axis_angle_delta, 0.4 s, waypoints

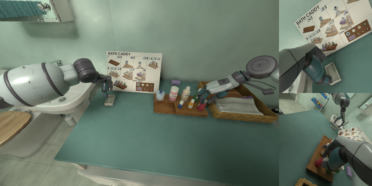R 603 -435 111, 15 -3 -99, 22 98 0, 13, tips 22 42 154, 30 77 154, 5 74 155. L 769 152 86, -1 0 -100, -99 14 1, 66, tips 21 -15 153, 30 -101 155, 5 -101 154. Base. Head -6 41. Camera 239 -8 527, 75 -7 -66, -10 -100 0

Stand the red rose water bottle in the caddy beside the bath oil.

right position: 0.0 0.0 1.3; gripper: 3.4; thumb: 0.0 -1.2 -0.1; index: 0.0 1.1 0.0; middle: 0.0 1.1 -0.1
left rotation: -0.37 -0.73 0.58 0.2; gripper: 9.8; thumb: 0.0 1.8 0.0; index: 0.0 -1.8 0.0; middle: 0.1 -1.8 0.0
base: 0.0 0.0 0.0
